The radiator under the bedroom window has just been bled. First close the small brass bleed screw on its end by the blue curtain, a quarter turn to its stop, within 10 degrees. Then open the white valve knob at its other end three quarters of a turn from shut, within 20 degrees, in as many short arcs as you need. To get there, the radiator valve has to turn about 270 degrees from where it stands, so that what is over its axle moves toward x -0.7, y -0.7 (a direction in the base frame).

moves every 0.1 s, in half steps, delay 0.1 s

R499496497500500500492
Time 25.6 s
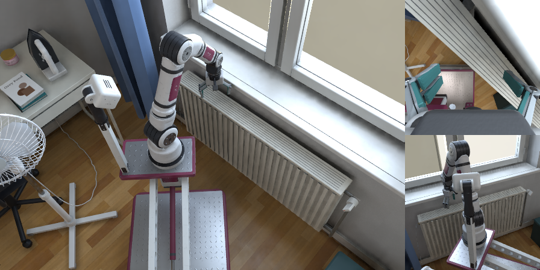C556 R494856549499600501600501503120e464731499

R489498503501498494500
R475500509500494487480
R457500513499490477500
R444498515499488468486
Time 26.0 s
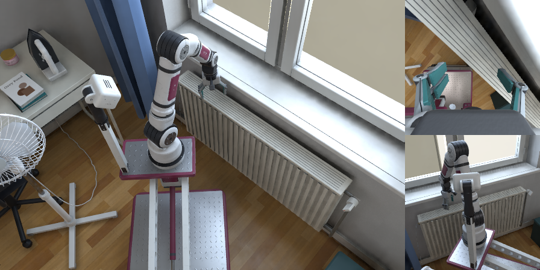C556 R491856550506600501600494506100e461730500

R437498521501486464500
R432500525501486464485
R428506529507488465500
R422512535513490466488
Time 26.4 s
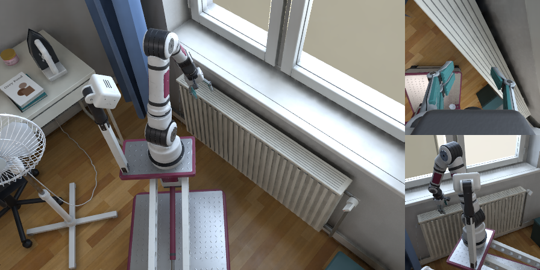C556 R476857555532595504593468516075e448729503

R422516540520492472500
R424520541527494476493
R425522542532496479500e440526549
R429522544536496483495e442532553
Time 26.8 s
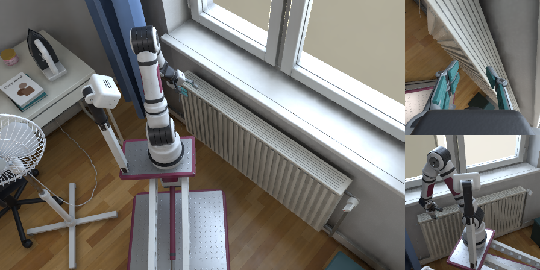C556 R459862564550584520583446514058e433732512

R433524546538496489500e438538557
R437524546539498491495e438544557
R439526547538498493500e437554559
R441528548538498493495
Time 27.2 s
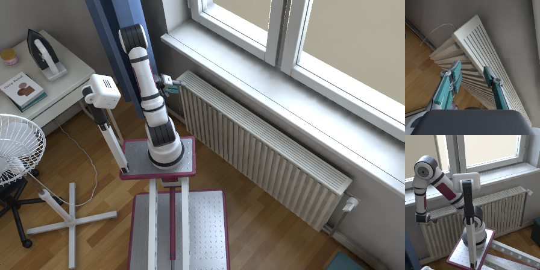C556 R445869574557570543578437499048e420740525

R441526546540498494500
R443526540540498494500
R450522534535498494497
R459516530528498495500
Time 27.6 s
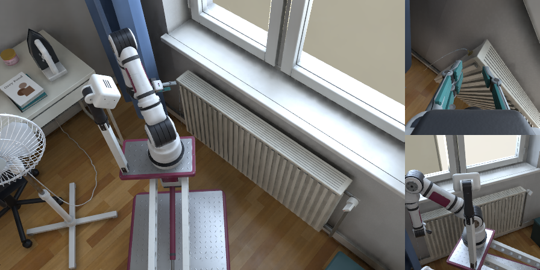C556 R432876584559552561575436482040e405754536

R472508519519498499500
hold
R500496500503500499500
hold
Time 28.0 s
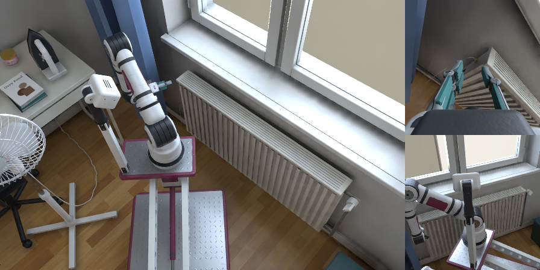C556 R427878587559544567574437476040e397763540

R501498498
R504502500499500493500
R507508504500498484503
R510514507501498473503
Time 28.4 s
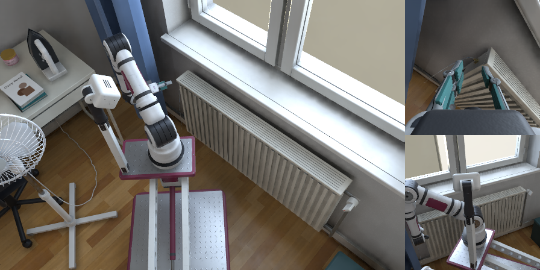C556 R427879588561541567571434476040e396764541

R511518508502496467503
R511522508503496465496
R511520508503496465494
R510520510502496462500
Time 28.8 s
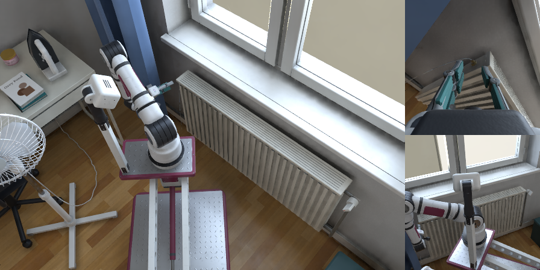C556 R430884590568525569554419476037e388778545

R510518510502496462500
R512516511503498465500
R512518511503498465500
R515516515505498464500
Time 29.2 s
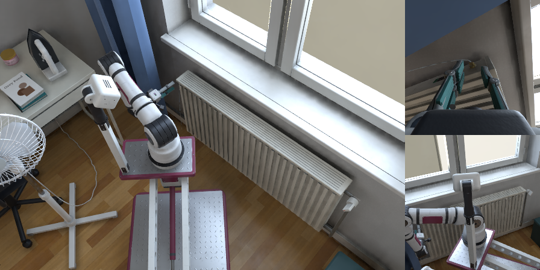C556 R433889593570504571530408476037e380796548

R519512519509498466503
R525508525512500470503
R531502528517502473497
R531498530519502478500
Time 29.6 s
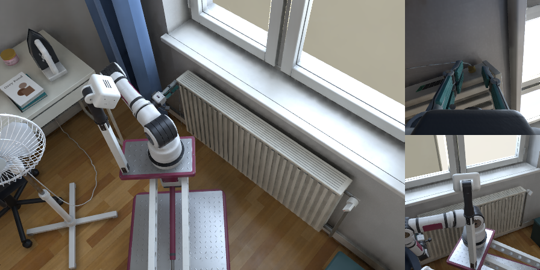C556 R438892598568481570506405469040e377815550

R533496531519502481497
R529494527517502484500
R523496521513502489500
R511496513508500493500
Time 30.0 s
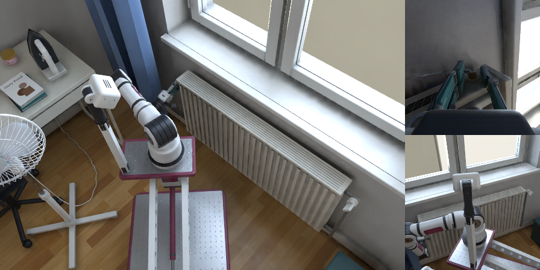C556 R444892605566463565492410456034e380829552

hold
hold
R501496498499500502466
hold
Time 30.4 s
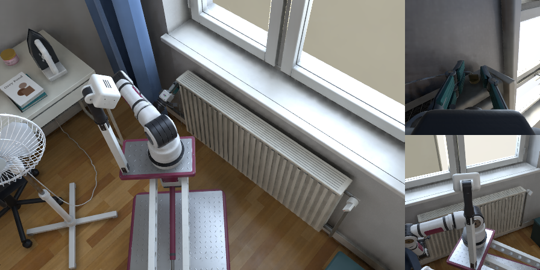C556 R445893606565460564491412454034e382832553

hold
R502498501500500500500
hold
hold
